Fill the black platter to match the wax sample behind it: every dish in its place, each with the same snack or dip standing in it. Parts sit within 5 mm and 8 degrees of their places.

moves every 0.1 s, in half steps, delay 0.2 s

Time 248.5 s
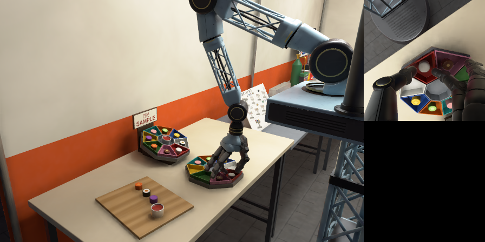C520 R559665547497600499404497470035t500469676i530603672m500528678r470606671e525486557

R487494495498500508500
R485490491496500511500i500508495r500507495
R481488489496500514500i500513492r500512491
R485490491497500512500i500517489r500513491
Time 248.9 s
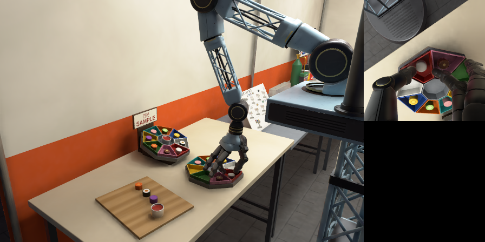C520 R556664546493600498405493470037t500469676i530603672m500529678r470607671e526485558

R487496490497500510500i500512491r500511491
R491500495498500508500i500508493r500507494
R496504500i500504496r500505496
Ri500503497
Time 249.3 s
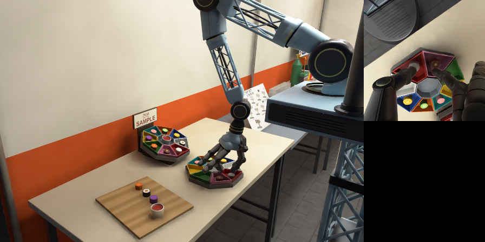C520 R553662544484599495406483471037t500469676i530619662m500529678r470621660e529485563

R500502500i500503497
hold
Ri500503497
Ri500505496
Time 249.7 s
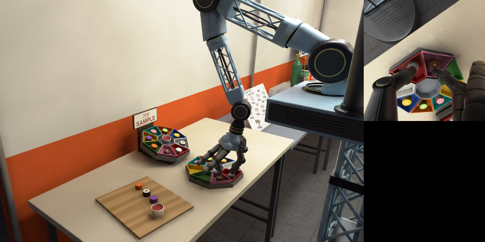C520 R552663544484599495406483471037t500469676i530617664m500529678r470625657e529486564

hold
Ri500505496
R500500500i500505496
Ri500504496
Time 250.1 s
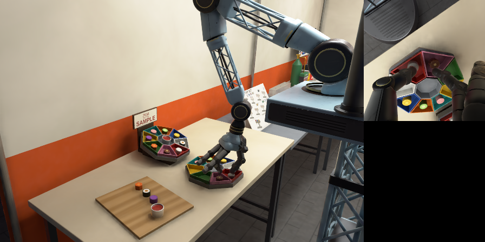C520 R552663544484599495406483471037t500469676i530620661m500529678r470624657e529486564

R500502500
R500504500i500504496
R498506499i500503497
R499506497
hold
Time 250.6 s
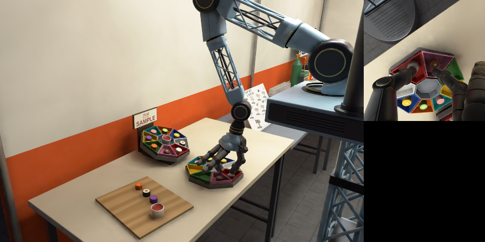C520 R552663544484599495406483471037t500469676i530621661m500529678r470624657e529486564

Ri500503497
R498504499499500502500
Ri500503497
Ri500503497
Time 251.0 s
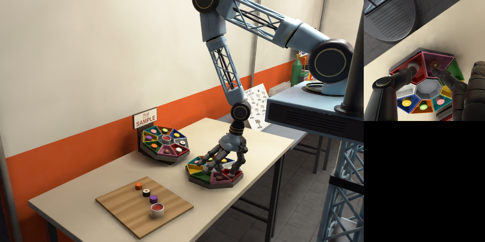C520 R552663544484599496406483471036t500470675i530620661m500529678r470624657e528486563

Rt500498501i500503497
R500504500i500503497
Ri500503497
hold
Ri500505496
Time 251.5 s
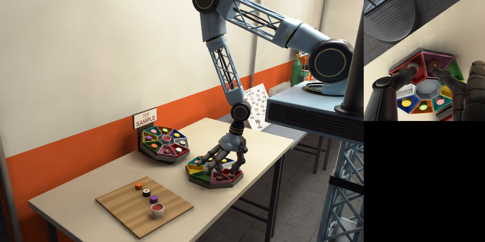C520 R552663544484599495406483471036t500470675i530616664m500529678r470624657e528486564

Ri500506495
R499506502t500497502
R498506503i500505496
R497506505i500505496
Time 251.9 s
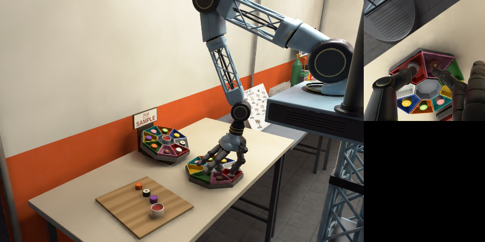C520 R552664544484599495406483471036t500470675i530618663m500529678r470624657e528486564

R498506508t500496502i500505496
R497506510i500503497
R497506510
R499508506t500494501i500502498
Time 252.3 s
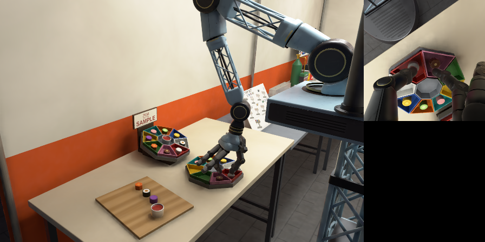C520 R552663545484599495406484471035t500471676i530623659m500529678r470624657e529486564

hold
hold
Rt500493502
hold
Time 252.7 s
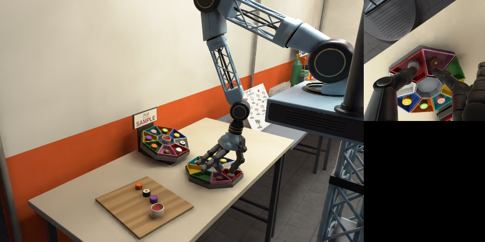C520 R552664545484599495406484471035t500471675i530624657m500529678r470624657e529486565

Rt500492502
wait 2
Rt500492502
hold
Rt500491502
Rt500491503
R501508503
R500508504t500491503
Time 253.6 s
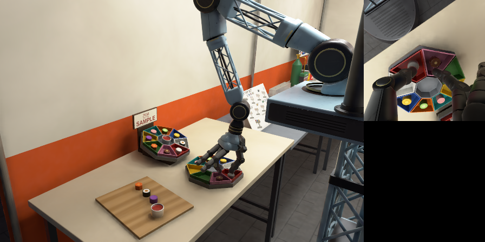C520 R552663545484599495406484471036t500470675i530625657m500529678r470624657e529486564

R499510509
R498510511
R498510511
R498510508t500490502
R499510506
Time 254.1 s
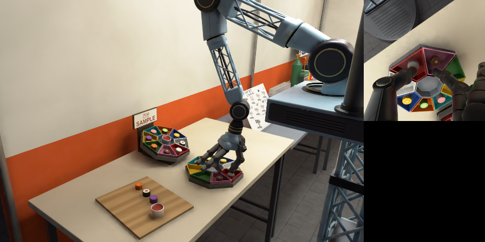C520 R552663547485599495406484471036t500470676i530625657m500529678r470624657e530485566

hold
hold
hold
hold
